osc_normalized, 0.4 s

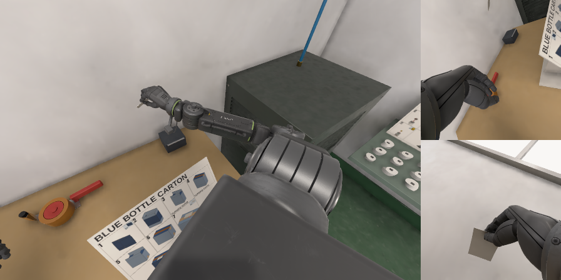R 577 -338 415, 86 9 -50, 50 5 87, 0, tips 12 34 104, 17 43 106, 3 44 105, -10 43 101, -23 40 92. L 506 177 324, 1 -1 -100, -61 79 -1, 8, tips 13 -29 104, 18 -50 105, 3 -50 106, -10 -50 102, -23 -52 92. Base. Head -55 50. Camera 97 -66 790, 37 -53 -77, -82 -57 0

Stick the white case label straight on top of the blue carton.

[-0.001, -0.001, 0.001, 0.000, 0.000, 0.000, 1.00, 0.000, 0.000, 0.000, 0.000, 0.000, 0.000, 0.000, 0.000, 0.000, 0.000, 0.000, 0.000, 0.000, 0.000, 0.000, -0.001, -0.001, 0.001, 0.000, 0.000, 0.000, 0.81, 0.000, 0.000, 0.000, 0.000, 0.000, 0.000, 0.000, 0.000, 0.000, 0.000, 0.000, 0.000, 0.000, 0.000, 0.000, 0.260, 0.667, -0.003, 0.000, 0.000]
